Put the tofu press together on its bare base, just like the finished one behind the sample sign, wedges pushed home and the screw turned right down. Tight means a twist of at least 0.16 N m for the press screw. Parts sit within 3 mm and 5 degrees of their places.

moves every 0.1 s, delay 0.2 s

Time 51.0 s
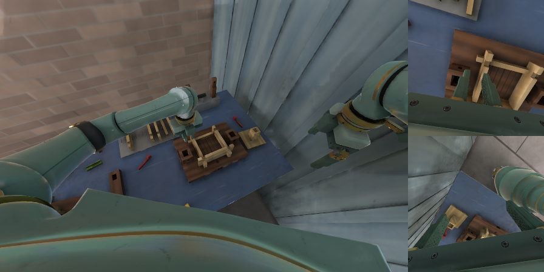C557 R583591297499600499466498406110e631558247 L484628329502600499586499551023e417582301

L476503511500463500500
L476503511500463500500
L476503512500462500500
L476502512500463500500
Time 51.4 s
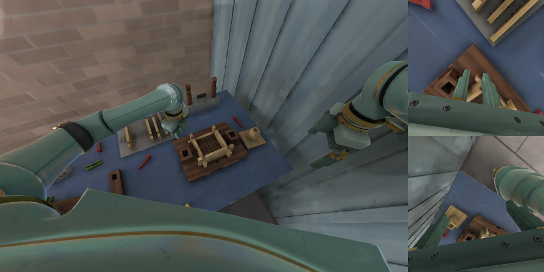C557 R583591297499600499466498406110e631558247 L471630335502600501537499593023e408580298

L476502512500463500500
L476502511500462500500
L477502511500462500500e490497495
L477502512500463500500e491498495
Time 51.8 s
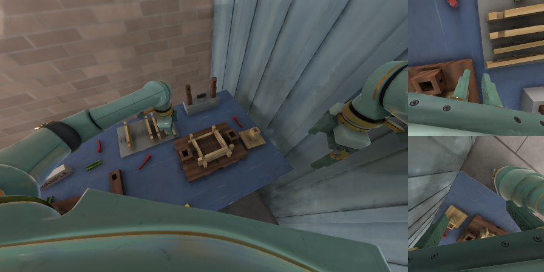C557 R583591297499600499466498406110e631558247 L462631340502600501487499599023e404577297

L476503512500463500500
L476503512500463500500
L476503511501463500500
L477502511501463500500
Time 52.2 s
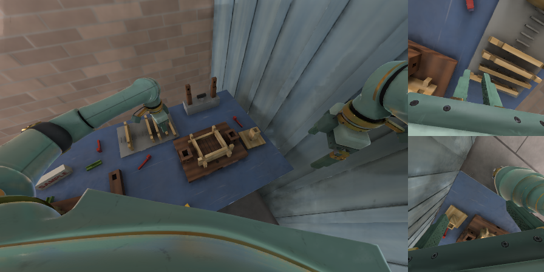C557 R583591297499600499466498406110e631558247 L451632345501600502434499575023e399576295

L476502512500462500500
L476502512500462500500
L476502512500463500500
L477502511500464500500
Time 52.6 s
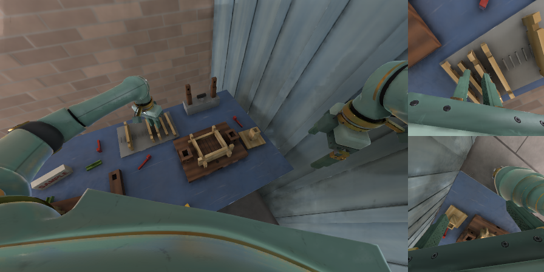C557 R583591297499600499466498406110e631558247 L440634350499600502404499527023e396573294

L480503509500469500500
L484504507500476500500
L490508505500484501500
L495512503501492501500
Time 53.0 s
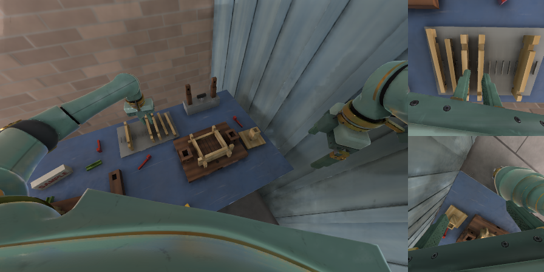C557 R583591297499600499466498406110e631558247 L431635354499600501404499474023e394572293

L498509500501497500500
hold
hold
hold
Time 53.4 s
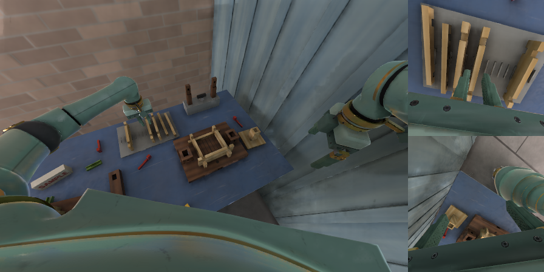C557 R583591297499600499466498406110e631558247 L428639356498600501409499458023e395573293

L500509500
L500518500
L501520500
L500518500
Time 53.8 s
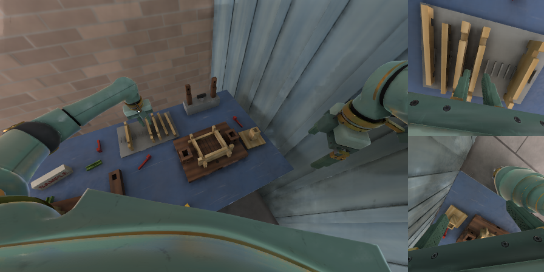C557 R583591297499600499466498406110e631558247 L428640356498600501409499458023e395573293

L500512499
L500504499500500500477
L500501500
L500500500
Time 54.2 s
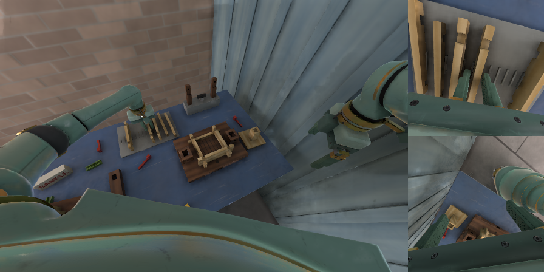C557 R583591297499600499466498406110e631558247 L428648356498600501409499458023e398577293

hold
L500498500
L501490500
L503480499500501500500
L508471497500506500500
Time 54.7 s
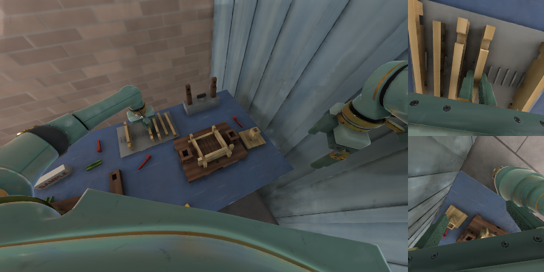C557 R583591297499600499466498406110e631558247 L428648356498600501409499458011e398577293

L517466496500511500500
L530469493500518500500
L541475491499525500500
L550482489499530500500
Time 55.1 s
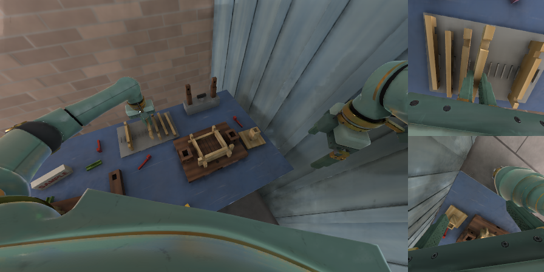C557 R583591297499600499466498406110e632558247 L432637355498600502406499466011e395573294

L556488487500534500500e526507514
L558492486500536500500e531509514
L558493486499536500500e534508515
L558494487500536500500
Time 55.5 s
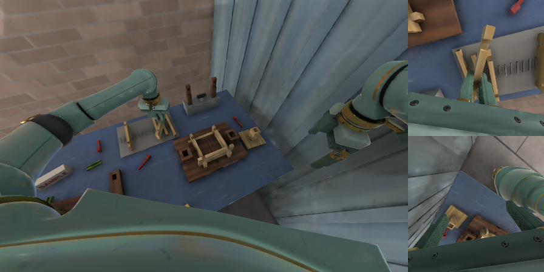C557 R583591297499600499466498406110e631558247 L453628351499600502401499511011e403573299

L558495488500535500500
L557495488500535499500
L554496487500533499500
L545498489500527500500
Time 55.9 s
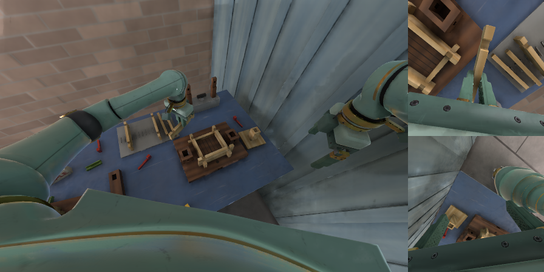C557 R583591297499600499466498406110e631558247 L479626345500600502421498562011e419576306

L533502492500521500500
L518508496501512499500
L508512498501505499500
L502508499
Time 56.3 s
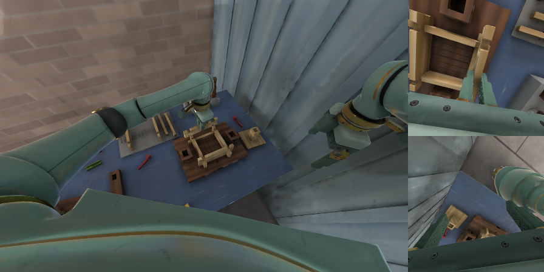C557 R583591297499600499466498406110e631558247 L498626341500600501454499589011e435577309

L500502499500500500500
hold
hold
hold
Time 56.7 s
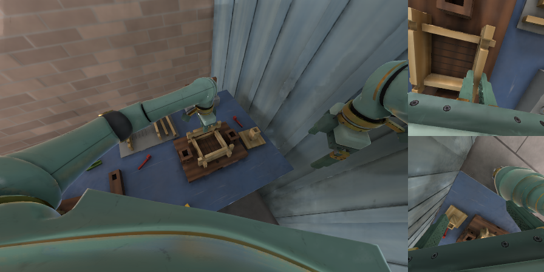C557 R583591297499600499466498406110e631558247 L501629341501600502458499591011e437579307

hold
L500501500
L500503500
L500504499
L500505499e502505496
L500505499e503506496
L500505500
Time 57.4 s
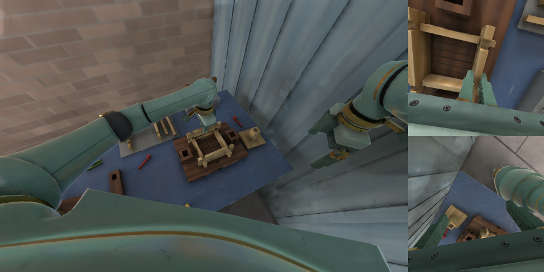C557 R583591297499600499466498406110e631558247 L501630341501600502458499591011e437579307

L500505500
L500505500
L500505499
L500505499
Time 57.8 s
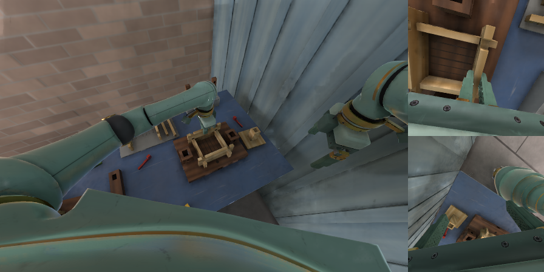C557 R583591297499600499466498406110e631558247 L501633341501600502458499591011e438581306

L500505500
L500505500
L500503499
L500501499
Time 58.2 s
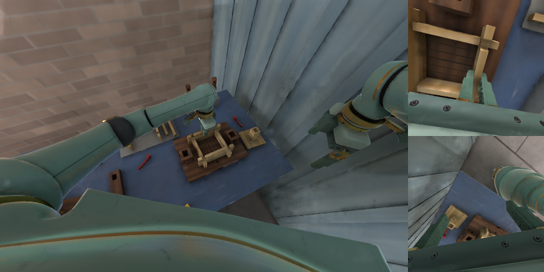C557 R583591297499600499466498406110e631558247 L501635341501600502458499591011e438582305

hold
hold
L500500500
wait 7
L500500500500500500515
L500500500500500500512
hold
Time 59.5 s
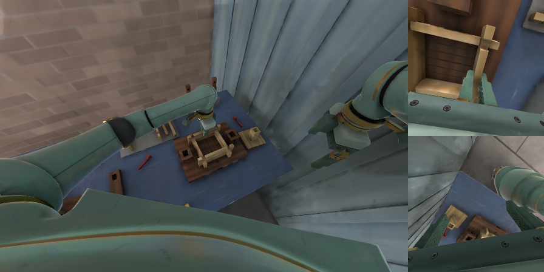C557 R583591297499600499466498406110e631558247 L501636341501600502458499591011e439583305

hold
L500499499
L499492499
L498484500
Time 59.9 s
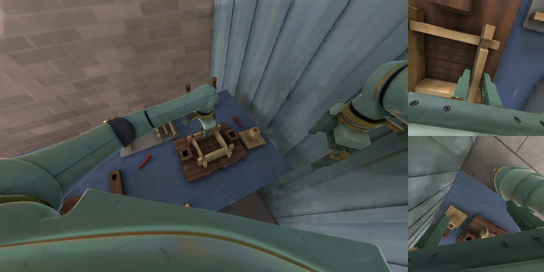C557 R583591297499600499466498406110e631558247 L501636341501600502458499591023e439583305

L492479500500496500500
L482479501500491501500
L468484502500486500500
L456491502500480500500
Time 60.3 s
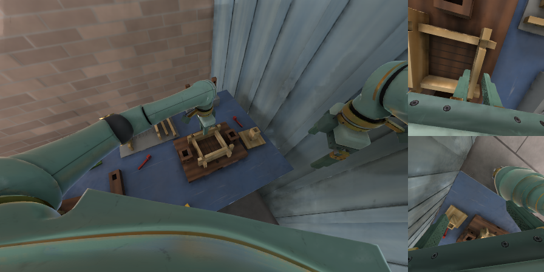C557 R583591297499600499466498406110e631558247 L499630341501600502456499590023e436580306

L448498503500476500500
L445504503499475500500
L443505503499474500500e457498483
L443504503500474500500e459497480
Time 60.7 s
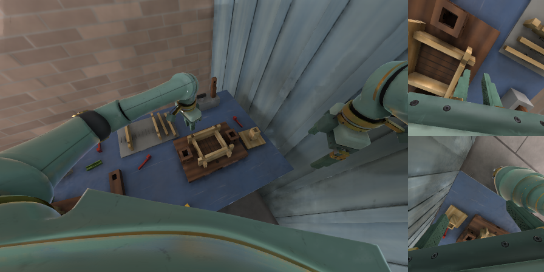C557 R583591297499600499466498406110e631558247 L482626342500600503433498574023e420577305

L444504503500474500500e462493480
L444504503500474500500e464491480
L444504502499474500500e467490480
L445505502499474500500
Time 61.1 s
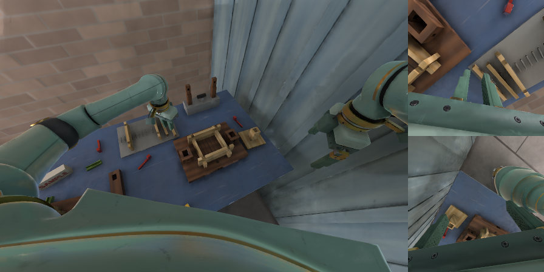C557 R583591297499600499466498406110e631558247 L457628343500600503409499542023e401575297

L444505502500474501500
L444505502500475501500
L444504502500475500500
L447504502500475500500
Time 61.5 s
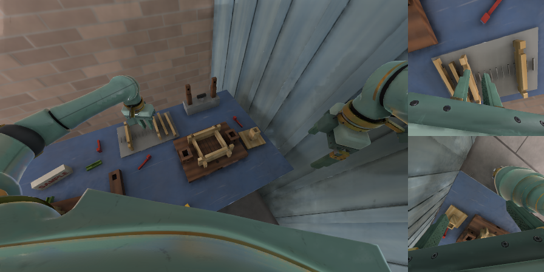C557 R583591297499600499466498406110e631558247 L429630344498600502400498497023e385568286

L455508502500479500500
L465511501500485500500
L478514500501490501500
L490516500
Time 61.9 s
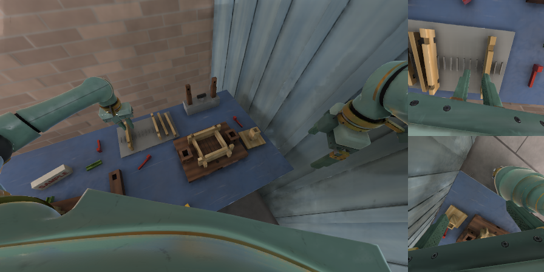C557 R583591297499600499466498406110e632558247 L409633345499600501406499467023e380565281

L498511500500499500500
hold
hold
hold
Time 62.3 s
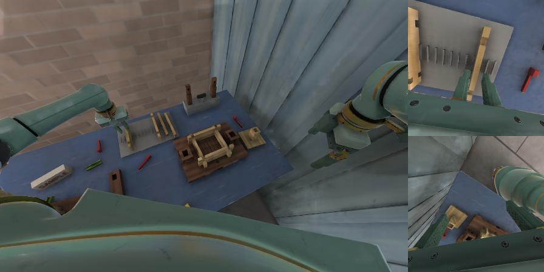C557 R583591297499600499466498406110e631558247 L403639345498600501409499458023e379566279

hold
L500508499
L500517499
L500521499
L500519499
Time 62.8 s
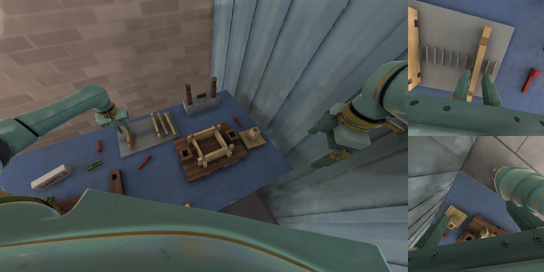C557 R583591297499600499466498406110e631558247 L403640345498600501409499458023e380567279

L500512499
L500505500501500501477
hold
hold
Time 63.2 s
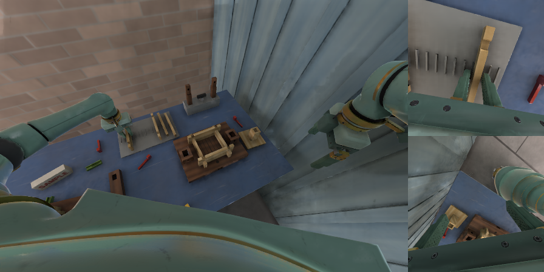C557 R583591297499600499466498406110e631558247 L403648344498600501409499458023e382570280

hold
L500498500
L501491499
L505484498
L517482495
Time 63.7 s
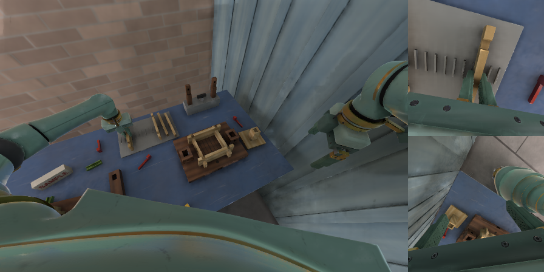C557 R583591297499600499466498406110e631558247 L403649345497600501409498458011e382571280

L532484491
L545484487
L553483485
L557483484
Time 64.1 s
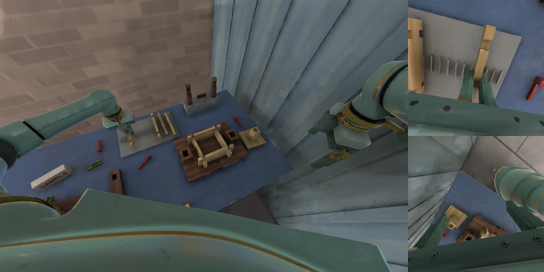C557 R583591297499600499466498406110e632558247 L411642342497600502409498458011e381568280

L557484484
L557483485
L557483484
L558483484
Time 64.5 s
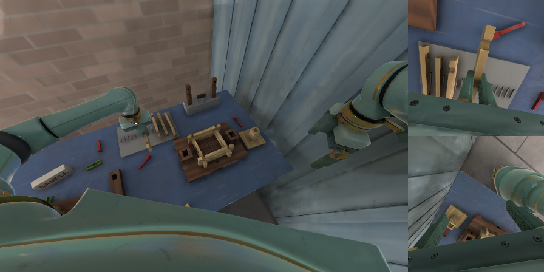C557 R583591297499600499466498406110e631558247 L435634336497600502409498458011e385570285

L557483484e532508524
L556484484
L556484484
L554484485
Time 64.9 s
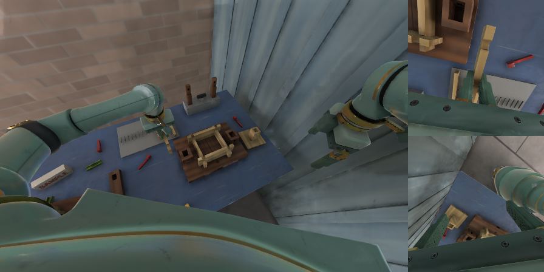C557 R583591297499600499466498406110e631558247 L460627329497600502409498458011e398574295

L550485485
L541492488e534501514
L531500491
L518509495
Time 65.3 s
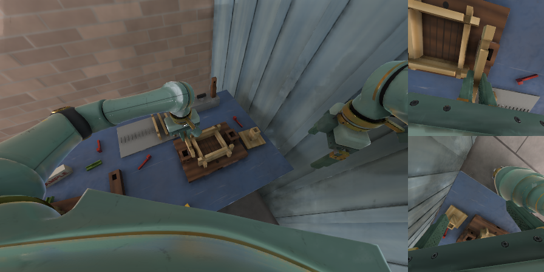C557 R583591297499600499466498406110e631558247 L484620322497600502409498458011e415572306

L507513498
L502509499
L500503499
hold
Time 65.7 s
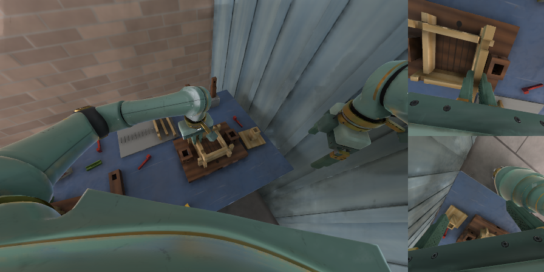C557 R583591297499600499466498406110e631557247 L493623320497600501409498458011e424575307

hold
hold
L500502500500500499500
L500504501
L499505501
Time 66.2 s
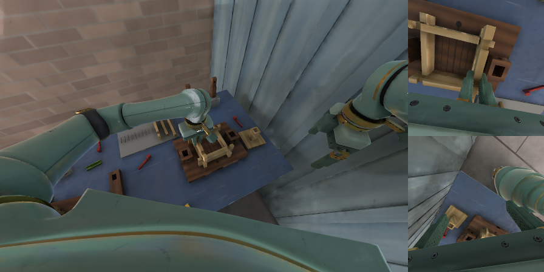C557 R583591297499600499466498406110e631558247 L493624319498600502409498458011e424576307

L500505500
L500505500
L500505500
L500505499
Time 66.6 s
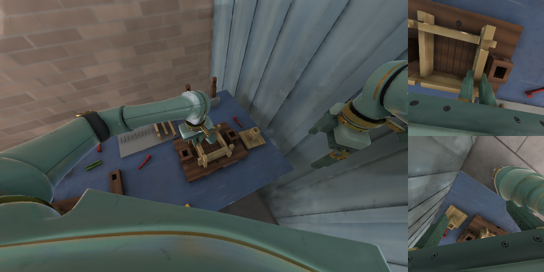C557 R583591297499600499466498406110e631558247 L494626320498600501409499458011e423578306

L500505499
L500505500
L500505500
L500505499
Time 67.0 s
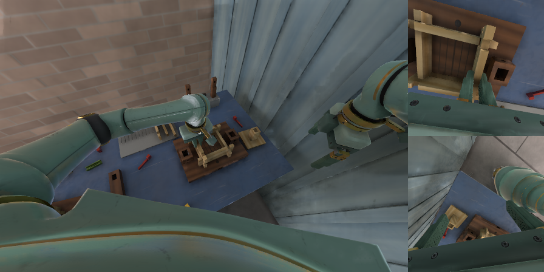C557 R583591297499600499466498406110e631558247 L494629320498600501409499458011e424579305

L500505499
L500504500
hold
L500500500
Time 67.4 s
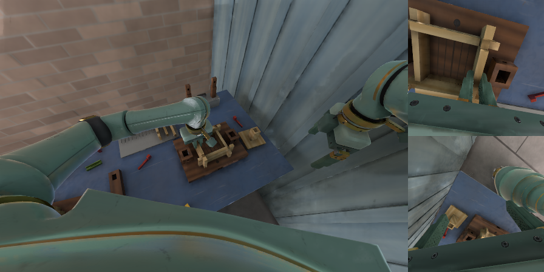C557 R583591297499600499466498406110e631558247 L494631320498600502409499458011e424580304

hold
hold
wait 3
L500500499499500500515
L500500499499500500512
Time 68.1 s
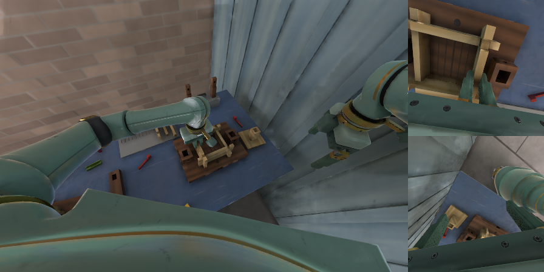C557 R583591297499600499466498406110e631558247 L494631320498600502409499458011e424580304

hold
hold
L499495500
L499487501501500500500
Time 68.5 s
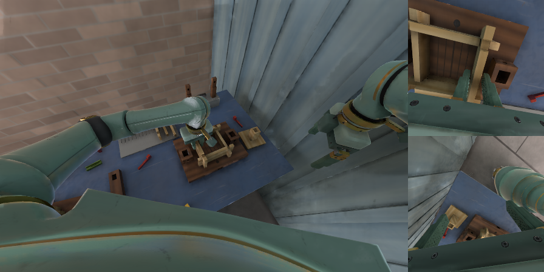C557 R583591297499600499466498406110e631558247 L494631320498600501409499458023e424580304

L497480503
L491475507
L482477512
L472486518
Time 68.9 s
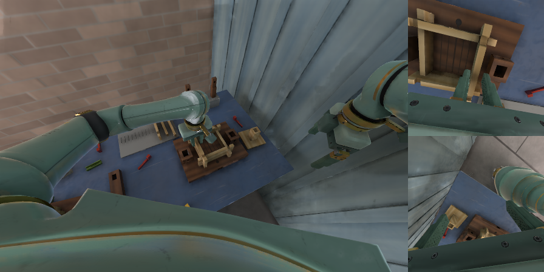C557 R583591297499600499466498406110e631558247 L492625321498600502409499458023e423577306

L464496524e475497492
L459505528
L456512530
L455514531
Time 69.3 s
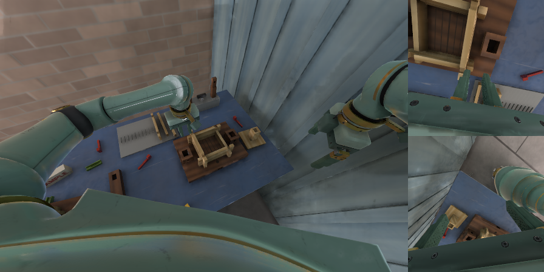C557 R583591297499600499466498406110e631558247 L479620330498600501409499458023e414572306

L455515531
L455515530
L455515530e490504491
L456515530
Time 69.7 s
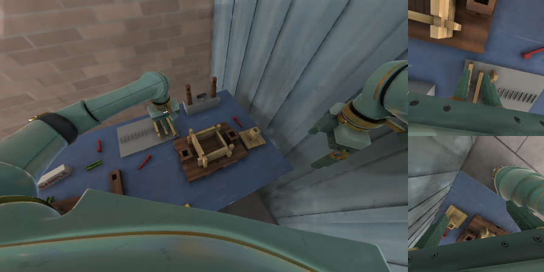C557 R583591297499600499466498406110e631558247 L459627344498600501409499458023e404573300

L460515527
L467513523
L477514516
L488515508
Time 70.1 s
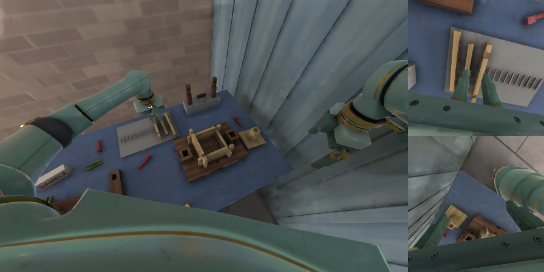C557 R583591297499600499466498406110e632557247 L441633356498600501409499458023e401574297

L496512503
hold
L501501500
hold
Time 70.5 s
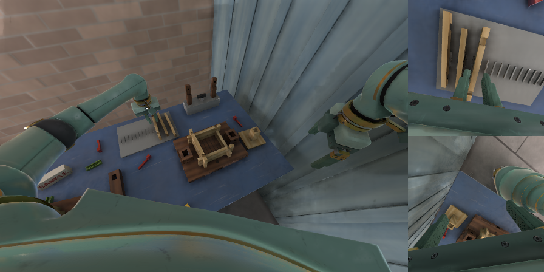C557 R583591297499600499466498406110e631557247 L436639360498600501409499458023e402575297

hold
L500508499
L500517499
L501520500
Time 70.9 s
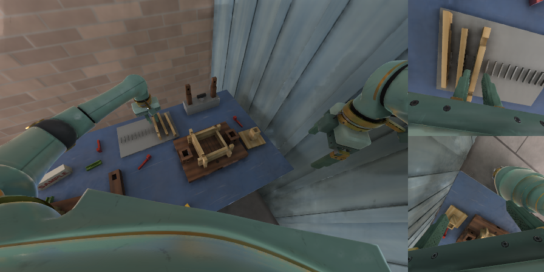C557 R583591297499600499466498406110e631557247 L436639360498600502409499458023e402575297

L501519500
L500512499
L500505499500500500477
hold
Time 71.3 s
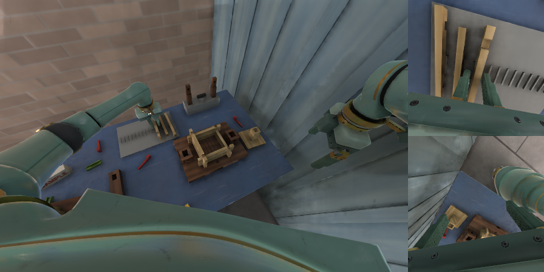C557 R583591297499600499466498406110e631557247 L436648360498600501409499458023e405579296

hold
hold
L500498500
L500490499
L501479499
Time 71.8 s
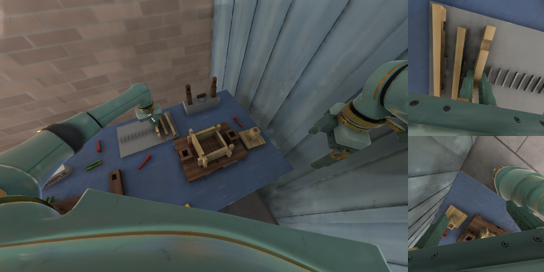C557 R583591297499600499466498406110e631557247 L436649360498600501409499458011e405579296

L505466498
L510457497
L519457494
L528460490
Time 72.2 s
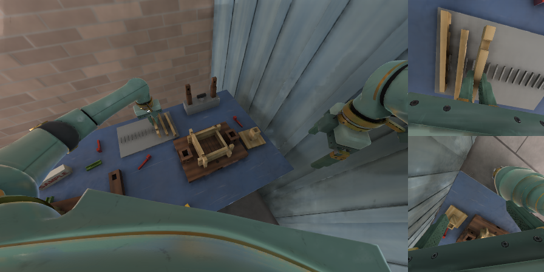C557 R583591297499600499466498406110e632557247 L437640359498600502409499458011e402576297

L537467487
L546473485
L552481484
L555487482
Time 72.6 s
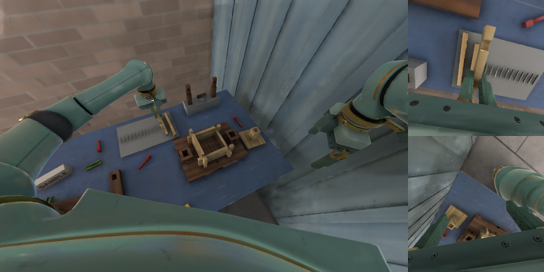C557 R583591297499600499466498406110e632558247 L449623355498600502409499458011e402570301

L556490482e532500515
L555491482e535500514
L556492481e538498514
L556492481e540497512
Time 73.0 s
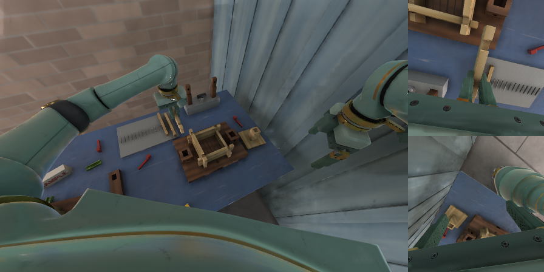C557 R583591297499600499466498406110e631557247 L472616348498600501409499458011e414569307

L556493482e543496510
L555494482e544496507
L553499483e544499503
L549505484e543502499
